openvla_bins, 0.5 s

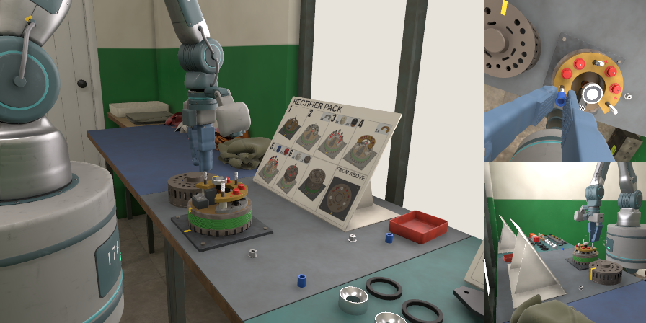R -88 9 904, 1 96 26, 54 22 -81, 14. Camera 399, 0 -96 -27

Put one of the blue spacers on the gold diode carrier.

129 130 129 126 127 126 27
